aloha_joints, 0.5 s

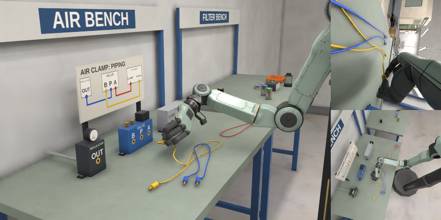R joints -61 15 92 61 -83 -133, 177 599 62, -4 82 -57, -100 -2 4, 2, tips 23 40 129, 26 67 131, 8 54 76, -14 52 67. Torso joints 625. Base. Camera -975 743 500, 96 -13 -26, -14 -99 -2
[-1.073, 0.270, 1.602, 1.060, -1.446, -2.315, 0.01, 0.023, 0.040, 0.129, 0.026, 0.067, 0.131, 0.008, 0.054, 0.076, -0.014, 0.052, 0.067, 0.625, 0.000, 0.000, 0.000]

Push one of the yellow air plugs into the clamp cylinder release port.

[-0.850, 0.210, 1.713, 1.067, -1.489, -2.282, 0.00, 0.024, 0.049, 0.125, 0.027, 0.056, 0.125, 0.008, 0.054, 0.076, -0.014, 0.051, 0.068, 0.625, 0.000, 0.000, 0.000]
